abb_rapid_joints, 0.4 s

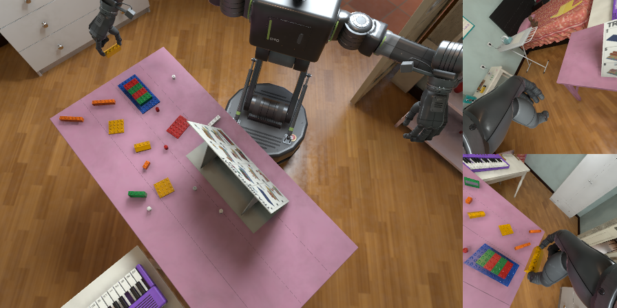R joints 100 115 -79 106 81 -69 19, 308 -625 254, 0 0 -100, 89 -46 0, 38, tips 17 10 125, 16 82 125, 6 45 63, -10 43 56, -22 42 50. L joints 94 80 -39 112 81 -108 39, 388 428 410, 0 0 -100, -97 -25 0, 26, tips 15 -26 124, 21 -67 126, 4 -67 125, -12 -68 122, -28 -70 109. Torso joints 221. Base. Camera 942 41 1223, -36 -9 -93, -31 95 3
T_ROB_R: MoveAbsJ [100.2,114.8,-78.7,106.3,81.0,-69.5,19.5], vmax, fine, tool0;
T_ROB_R: g_MoveTo 38.1;
T_ROB_R: Set_thumb [16.6,10.5,124.6];
T_ROB_R: Set_index [16.1,82.5,125.5];
T_ROB_R: Set_middle [6.3,44.7,62.8];
T_ROB_R: Set_ring [-10.1,43.2,55.7];
T_ROB_R: Set_little [-22.4,42.2,50.5];
T_ROB_L: MoveAbsJ [94.0,79.8,-39.2,112.0,81.1,-108.2,38.8], vmax, fine, tool0;
T_ROB_L: g_MoveTo 25.9;
T_ROB_L: Set_thumb [15.1,-26.3,124.4];
T_ROB_L: Set_index [20.9,-67.0,125.6];
T_ROB_L: Set_middle [4.1,-67.3,124.9];
T_ROB_L: Set_ring [-12.4,-68.3,121.6];
T_ROB_L: Set_little [-27.6,-70.2,109.1];
Set_torso [220.7];
Set_base [0.0,0.0,0.0];

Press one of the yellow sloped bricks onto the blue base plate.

T_ROB_R: MoveAbsJ [98.7,118.7,-96.4,108.4,72.3,-51.6,26.2], vmax, fine, tool0;
T_ROB_R: g_MoveTo 22.6;
T_ROB_R: Set_thumb [18.5,44.5,117.6];
T_ROB_R: Set_index [18.9,48.5,117.4];
T_ROB_R: Set_middle [6.3,44.7,62.7];
T_ROB_R: Set_ring [-10.4,42.5,56.0];
T_ROB_R: Set_little [-21.8,41.8,50.5];
T_ROB_L: MoveAbsJ [94.1,79.7,-39.1,112.0,81.1,-108.3,38.8], vmax, fine, tool0;
T_ROB_L: Set_thumb [15.1,-26.4,124.4];
T_ROB_L: Set_index [20.9,-67.1,125.6];
T_ROB_L: Set_middle [4.1,-66.8,125.4];
T_ROB_L: Set_ring [-12.5,-69.0,121.7];
T_ROB_L: Set_little [-27.5,-70.0,109.1];
Set_base [0.1,-0.1,0.0];
